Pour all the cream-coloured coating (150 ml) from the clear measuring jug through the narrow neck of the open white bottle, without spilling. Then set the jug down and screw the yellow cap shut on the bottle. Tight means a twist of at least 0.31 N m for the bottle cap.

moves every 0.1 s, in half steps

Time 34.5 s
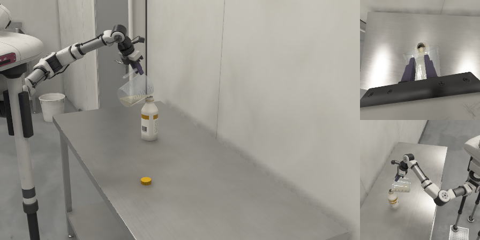C521 R455637762536586536571499430022e352625751

hold
R500498500
R502498500
R502498500498500502500
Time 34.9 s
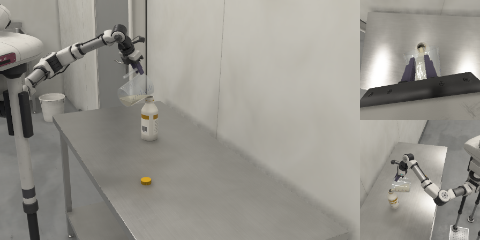C521 R455636762536586536571499430022e353625750

hold
R500498500
hold
R502498500500500502500
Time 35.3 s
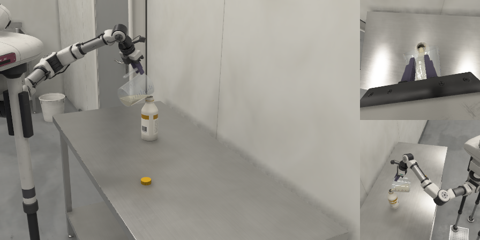C521 R455636762536586535571499430022e353625750

hold
R500498500
hold
R500498500498500502500
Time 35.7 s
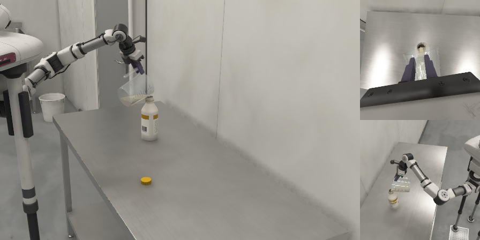C521 R455636762535587535571500430022e354624750

R500498500
R500498500
R500498500
hold
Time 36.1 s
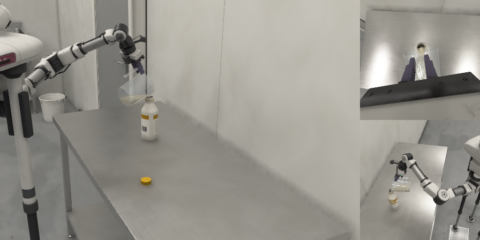C521 R456636762535587535571499430022e354624750

hold
R500498500498500502500
hold
hold
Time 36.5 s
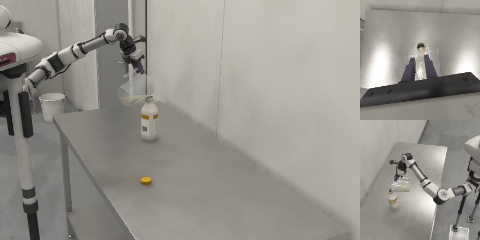C521 R456636762534588534571499430022e355624750

R502496500
hold
R500498498500500502500
R500498498
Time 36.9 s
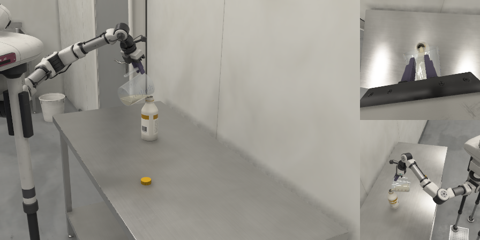C521 R456636762534588534571500430022e355624749

hold
R500498502498500502500
R500496502
hold
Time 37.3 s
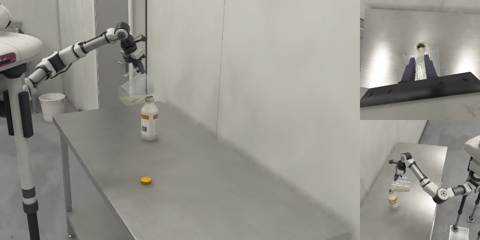C521 R456636763533588533571499430022e356624749

hold
hold
R500500502
R500500502498500502500
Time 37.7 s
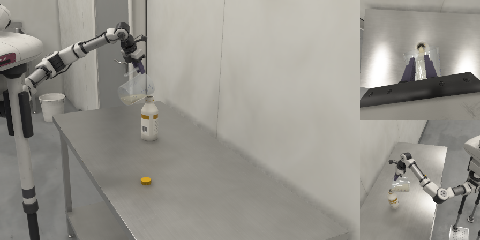C521 R456636763533588533571499430022e356624749

hold
R500498500
hold
R500496500
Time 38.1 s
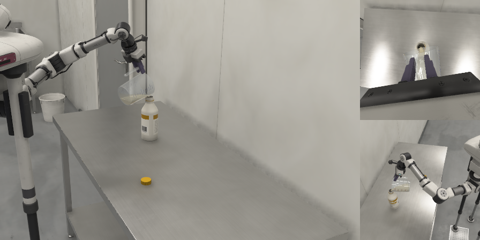C521 R456636763533589532571499430022e356624749

R502498502
R502498500498500502500
hold
hold
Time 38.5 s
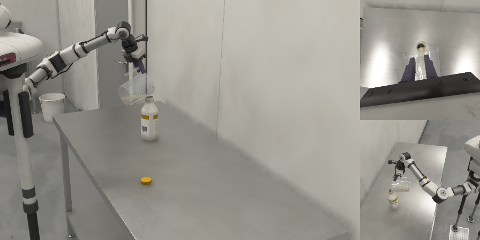C521 R457636763532589532571499430022e357623749

hold
R500496500500500502500
hold
hold
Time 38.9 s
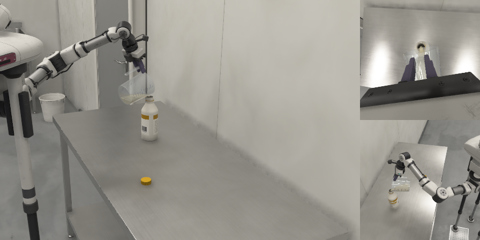C521 R457635763532589532571500430022e357623748

R500500500
R500500500498500502500
R500498500
hold
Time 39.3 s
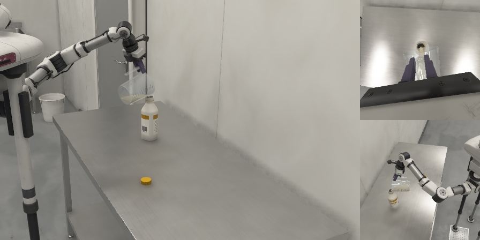C521 R457635763531590531571499430022e358623748

R500498502
hold
hold
R500498500
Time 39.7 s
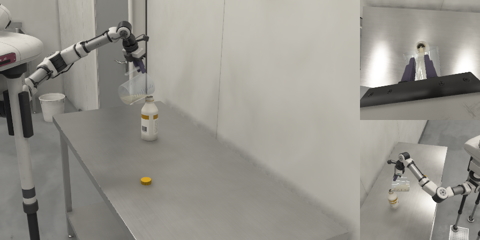C521 R457635764531590531571499430022e358623748

R500498500498500502500
hold
hold
R500498500
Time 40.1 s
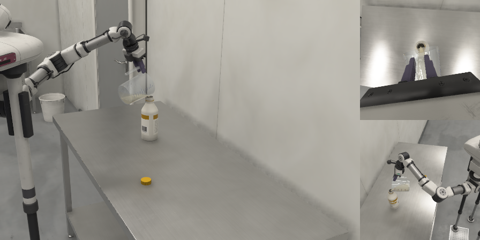C521 R457635764531590530571499430022e358623748

hold
hold
hold
hold
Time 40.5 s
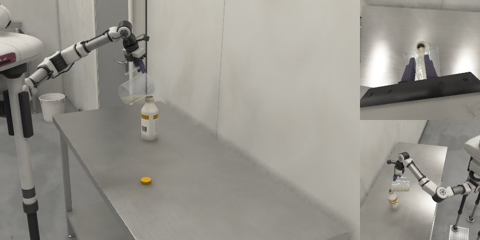C521 R457635764531590530571499430022e358623748

hold
hold
hold
hold
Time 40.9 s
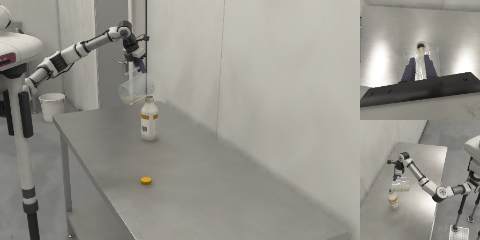C521 R457635764531590530571499430022e358623748

hold
hold
hold
hold
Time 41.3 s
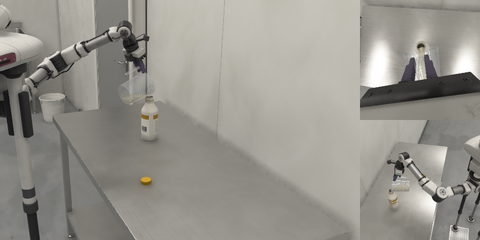C521 R457635764531590530571499430022e358623748

hold
hold
hold
hold
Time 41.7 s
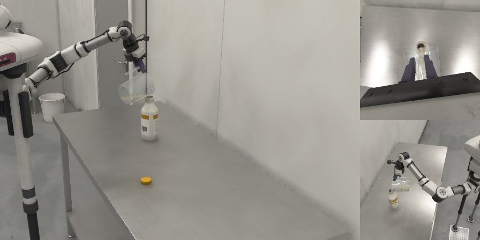C521 R457635764531590530571499430022e358623748

R500498500
hold
R500498500
R500498502500500502500
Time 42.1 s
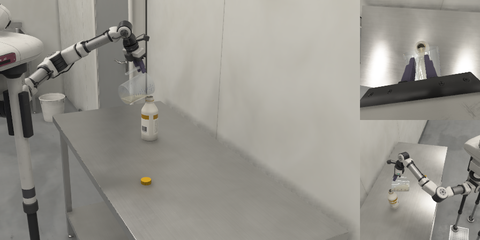C521 R457635764531590530571499430022e359623748

hold
R500498500498500502500
R502498500
hold
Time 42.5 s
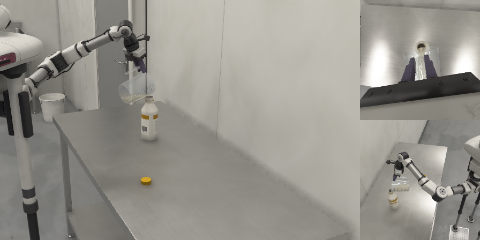C521 R458635764530591529571499430022e359623748

hold
R500498500
R500498500498500502500
hold
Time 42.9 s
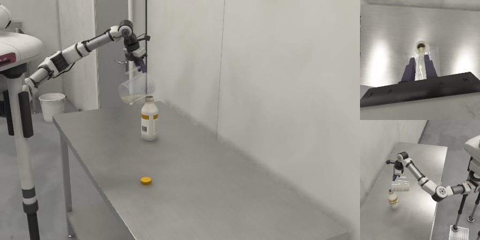C521 R458635764529591529571499430022e360623747

R502498498
hold
R500498500500500502500
hold
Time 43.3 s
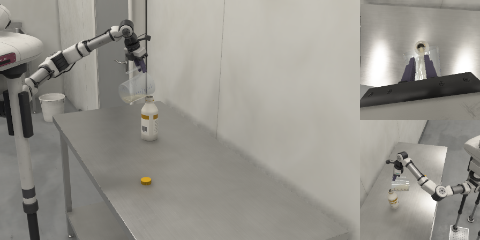C521 R458635764529591529571500430022e361622747

hold
R500498500498500502500
hold
R502498500
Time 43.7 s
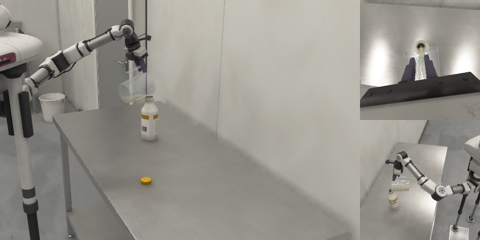C521 R458635764528592528571499430022e361622747

hold
R500500502
R500500502498500502500
hold
